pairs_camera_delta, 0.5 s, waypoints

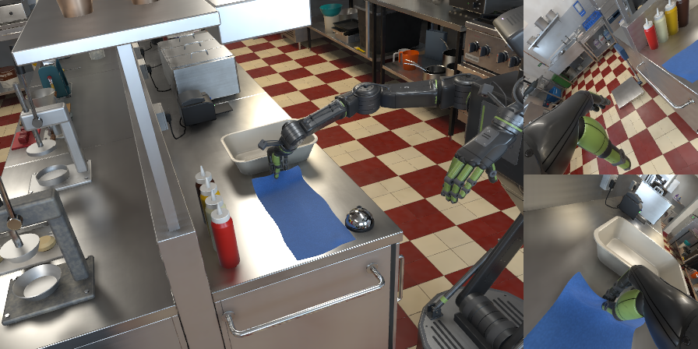R 48 -3 1686, 0 87 49, -40 -45 80, 0, tips 15 37 125, 21 51 126, 7 52 126, -13 47 122, -28 49 110. L 450 23 1022, 12 85 52, 94 -26 20, 96, tips 15 12 123, 21 -106 124, 4 -106 125, -13 -107 122, -28 -104 102. Camera 1836, -12 -85 -52

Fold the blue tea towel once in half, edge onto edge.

R: position x=+1 y=-10 z=-18 rotation rx=-0.5 ry=+0.7 rz=+0.0 thumb thumb_x=+6 thumb_y=+45 thumb_z=-26 index index_x=-3 index_y=-25 index_z=-13 middle middle_x=-2 middle_y=-13 middle_z=-7 ring ring_x=+0 ring_y=+1 ring_z=+0 little little_x=+0 little_y=+0 little_z=+0 | L: position x=+0 y=+0 z=+0 rotation rx=-0.2 ry=+0.0 rz=+0.1
